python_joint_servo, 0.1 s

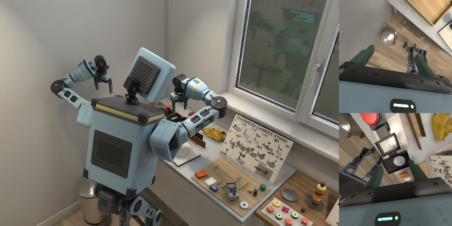R joints 128 33 -85 109 107 -98 25, 428 -120 356, 1 0 -100, 79 -61 1, 70. L joints 160 82 -106 119 -68 115 -139, 333 420 405, 0 1 -100, 1 -100 -1, 110. Torso joints 448. Base. Camera -996 -820 1370, 73 40 -55, 48 -88 0
right.servo_j([2.229, 0.582, -1.479, 1.903, 1.863, -1.717, 0.442])
right.gripper.move(0.070)
left.servo_j([2.798, 1.430, -1.850, 2.073, -1.187, 2.002, -2.425])
left.gripper.move(0.110)
torso.move(0.448)
base.move(0.000, 0.000, 0.000)

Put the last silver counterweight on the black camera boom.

right.servo_j([2.195, 0.739, -1.474, 2.048, 1.849, -1.717, 0.426])
